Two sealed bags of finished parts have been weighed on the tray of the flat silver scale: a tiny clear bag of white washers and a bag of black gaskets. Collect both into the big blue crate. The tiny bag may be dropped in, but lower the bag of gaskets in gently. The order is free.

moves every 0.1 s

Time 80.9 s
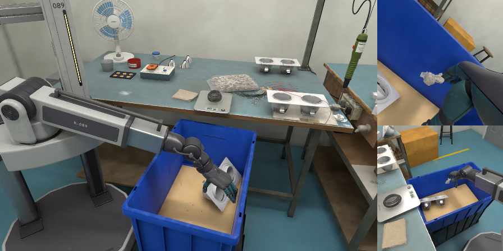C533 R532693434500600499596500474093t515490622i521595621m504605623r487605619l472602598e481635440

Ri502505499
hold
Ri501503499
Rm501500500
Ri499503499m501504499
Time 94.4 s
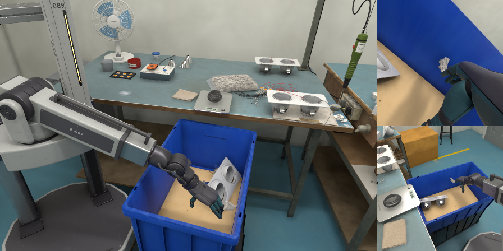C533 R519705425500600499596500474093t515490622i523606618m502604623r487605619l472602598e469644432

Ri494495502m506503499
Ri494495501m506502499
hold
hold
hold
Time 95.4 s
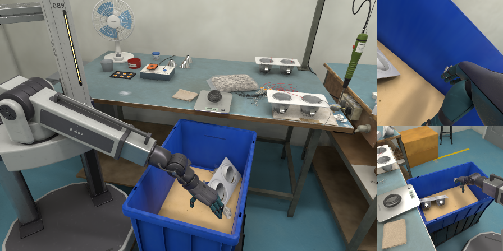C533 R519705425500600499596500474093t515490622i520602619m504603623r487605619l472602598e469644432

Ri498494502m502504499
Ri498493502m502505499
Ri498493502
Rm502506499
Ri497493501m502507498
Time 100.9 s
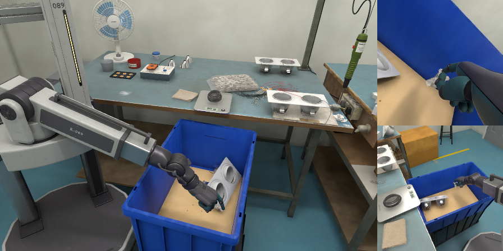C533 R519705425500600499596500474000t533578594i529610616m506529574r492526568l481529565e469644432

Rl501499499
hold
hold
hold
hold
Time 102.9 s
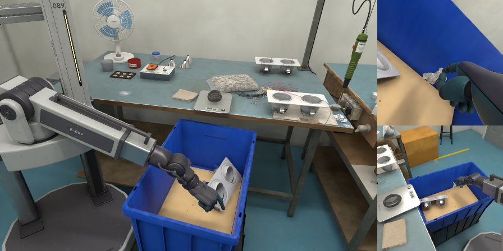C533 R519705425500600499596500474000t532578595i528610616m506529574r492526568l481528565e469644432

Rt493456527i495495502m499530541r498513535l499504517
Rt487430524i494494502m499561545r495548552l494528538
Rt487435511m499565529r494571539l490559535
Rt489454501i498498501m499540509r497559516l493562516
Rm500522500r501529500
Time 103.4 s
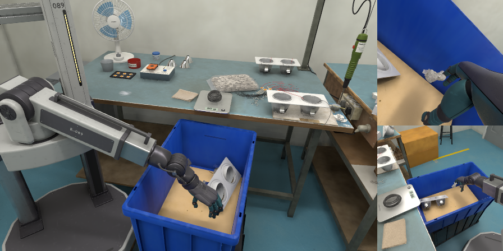C533 R519705425500600499596500474085t518499624i522605618m504594624r486590622l472581606e469644432

Rt497491498i499499501m500513499r502512498l501517494
Ri499498501m500512498r501508498l500509496
Rm500509498r500507498l500506497
Ri498496501m501507498
Ri498496501
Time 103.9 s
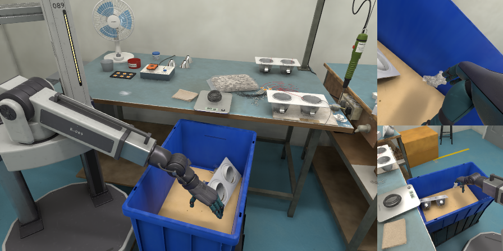C533 R520705425500600499596500474093t515490622i522605618m503607622r488605619l472601599e469644432

Ri498496501
Rm501502500
Ri498497501m502501500
hold
Rm502501500
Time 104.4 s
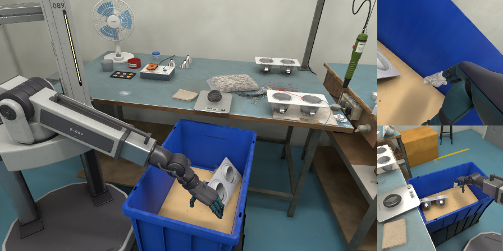C533 R519705425500600499596500474093t515490622i522605618m504606623r487605619l472601599e469644432

R500498499501502499500t500501500i498497501m501499500r500499500
R500496500501506498500i498496501
R500494500502510497500t500502501i499498501r500497500l500498501
R500492500502513496500t500508501i499496501m500499500r500495500l500496502
R500491500502515496500t500501500i500499501r500499500l499500500
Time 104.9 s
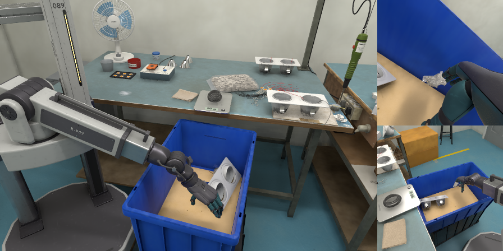C533 R520702425504600502592497460093t515493623i521603619m504604623r488602619l472599600e468643435

R500490500502517496500m500501500r500499500l500499500
R500490500502518495500t500504501i500497501m500498500r500497500l500498501
R501490500503519495500t500500499i499500500m500500499r500498500l500501499
R501490501503518495500t500503499i499497501m500496499r500498500l500500501
R502489501502518495500t500501499i499497501m500497500
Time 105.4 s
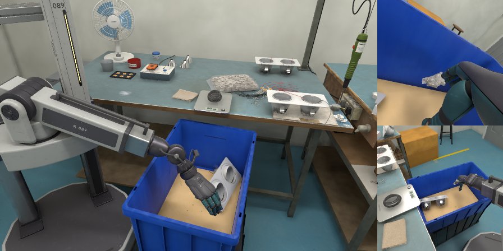C533 R520697426514599503573492432091t515496622i521602619m504601623r488599619l472599600e467640442

R502490501502518495500t500503500i500496501m500495500r500498500
R503491502503518495500i499495501m501497500l500499501
R503491502503519495500t500503500i500497501m501497500r500497500l500497502
R504491502503519495500
R505492502502518496500t500503500i500496501m501498500r500497500l500496502
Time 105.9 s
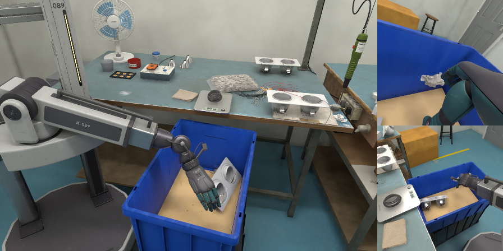C533 R522692427524597501544490411082t515500622i522599620m504594623r488596619l472596602e471638449

R506493503502517496500i499496501
R506493503503518495500t500503500m500498500r500497500l501497501
R507494503503518495500i499496501
R508495503503518495500t500504500i499493502m500498500r500497500l500498501
R508495503503518496500i499500500m501499500r500497500l500498501
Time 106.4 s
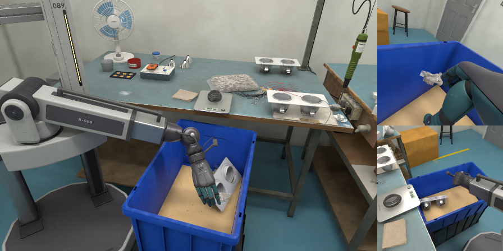C533 R526688428532595496511492401074t515504622i522595622m503590623r488592619l472592603e480636456

R508496504502518496500t500509500i499498500m501497500r500497500l500497501
R509497504502518495500t499501500i500498500m500499500l500501500
R509498504503518495500t499502500i500494501m500498500r500497500l500499500
R509499504503517496500i500492502l500498501
R508499503502515496500t500501500i499490501m500499500r500495500l500496501
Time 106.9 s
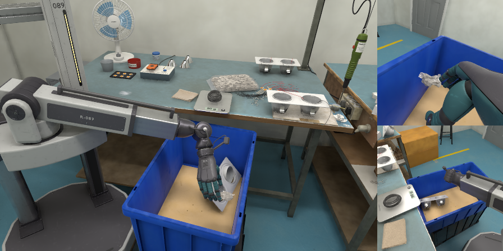C533 R531687431538592488476497403065t515508622i522592622m504586623r488588619l472589604e492636462

R507499502502513497500t501507500i499488501m500498500r500493500l500494502
R505499501502510498500t501500500i499495500m501500500r500499500l500502500
R504500501501507498500t500501500i499497500m501499500r500499500l500501500
R502500500501504499500t500498500i500501500m501501500r500503500
Ri500503500
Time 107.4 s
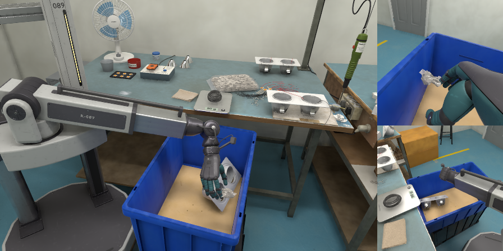C533 R534686432539591483460500408058t515511622i521582623m504586623r488584619l472587605e498635464

Ri500504500
Rm500497500
Ri501504500
Ri501504500m500495499
Ri501504500m500494499
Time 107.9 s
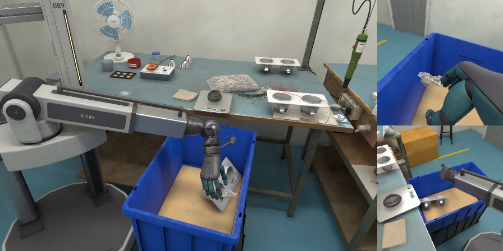C533 R534686432539591484460501408061t515510622i521584623m504587623r488586619l472587605e498635464

Rm500496499
hold
Ri501504499m500495500
Ri501504499
Ri501504499
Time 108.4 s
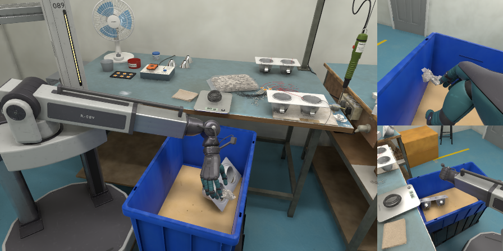C533 R534686432539591484460501408060t515510622i521584623m504587623r488586619l472587605e498635464

Ri501504499
Ri501504498m500494499
Ri500505498
hold
hold
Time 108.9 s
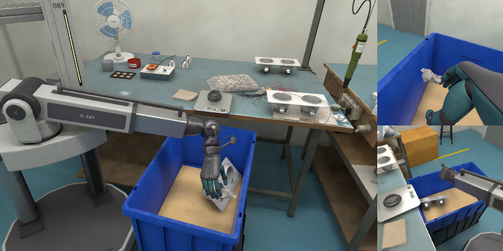C533 R534686432539591484460501408060t515510622i521583622m504586623r488586619l472587605e498635464

Rm500494500
hold
hold
Ri501505500
Ri501505501
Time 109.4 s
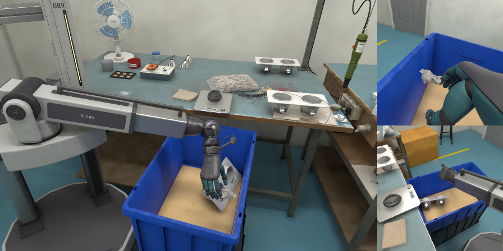C533 R534686432539591484460501408059t515510622i521583622m503586623r488586619l472587605e498635464

Ri501506501m501494499
Ri500507500
hold
Ri500508499m500493499
Ri501508499m500492499
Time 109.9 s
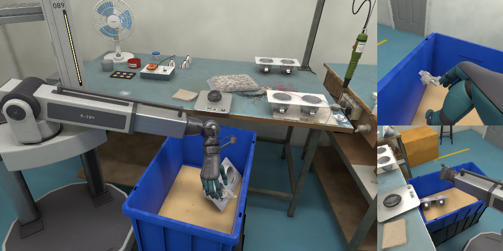C533 R534686432539591484460501408060t515510622i521583623m504587623r488586619l472587605e498635464

hold
Ri501509499m501491499
hold
Ri501509498m501491499
Ri501509498m500490499
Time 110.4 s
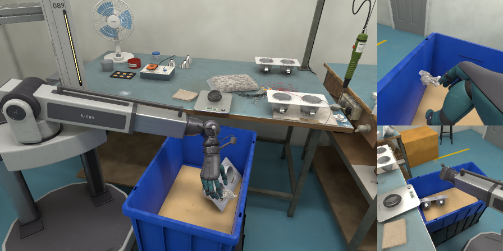C533 R534686432539591484460501408060t515510622i521584623m504587623r488586619l472587605e498635464

hold
Ri501510498m500489499
Ri501511498m501489498
Ri501512499m501488499
Ri501513499m501487498
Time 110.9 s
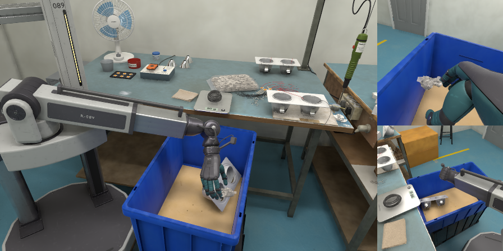C533 R534686432539591484460501408060t515510622i521583622m504588623r488586619l472587605e498635464

hold
Rm500486498
Ri501511498
hold
Ri501507499
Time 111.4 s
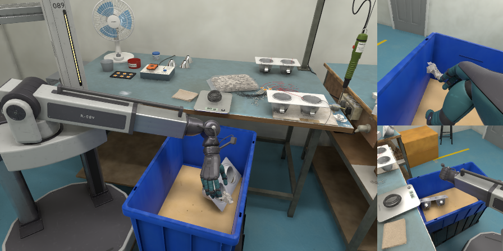C533 R534686432539591484460501408060t515510622i522592622m504578622r488586619l472587605e498635464

Ri500502500m501497499
Ri500497501m501501500
Ri499492501m500508501
Ri499492501m500509501
Ri499493501m500508501
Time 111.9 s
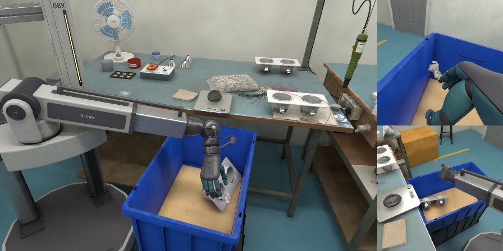C533 R534686432539591484460501408059t515510622i521588623m504582622r488586619l472587605e498635464

hold
Ri500499500
hold
Rm500499500
Ri500501500
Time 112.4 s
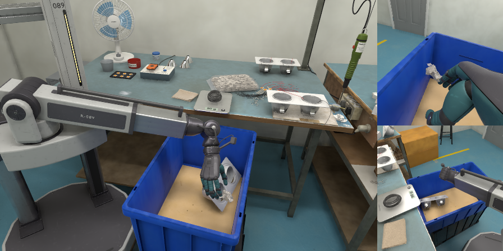C533 R534686432539591484460501408060t515510622i521584623m504586623r488586619l472587605e498635464

hold
hold
hold
hold
hold
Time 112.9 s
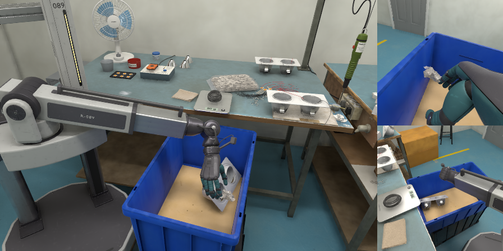C533 R534686432539591484460501408060t515510622i521585623m504585623r488586619l472587605e498635464

hold
hold
hold
hold
hold
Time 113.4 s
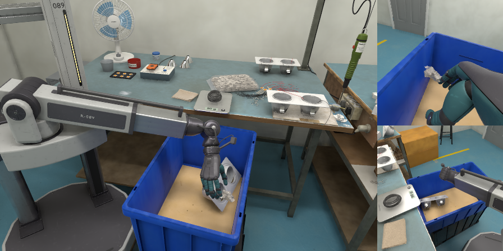C533 R534686432539591484460501408060t515510622i521585623m504585623r488586619l472587605e498635464

hold
hold
hold
hold
hold
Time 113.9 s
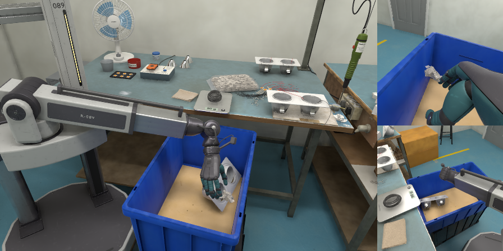C533 R534686432539591484460501408060t515510622i521585623m504585623r488586619l472587605e498635464

hold
hold
hold
hold
hold
